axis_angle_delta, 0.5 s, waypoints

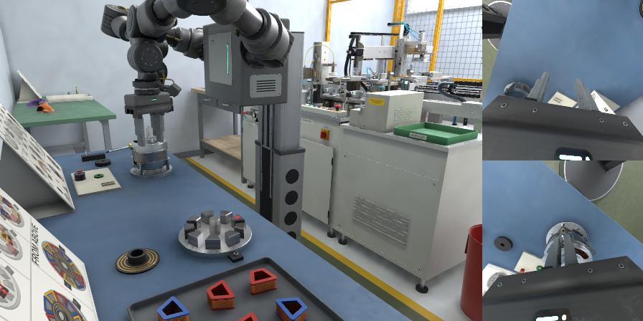R 362 -32 127, 0 1 -100, -79 62 0, 8. L 440 270 175, 1 0 -100, 89 46 1, 50. Base. Camera 595 1175 390, -40 -87 -30, -91 42 -1

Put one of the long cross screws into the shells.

right position: 0.0 0.0 -0.6; rotation: -0.39 0.92 0.00 0.3; gripper: 0.0
left position: 0.1 0.0 0.0
base: 0.0 0.0 0.0
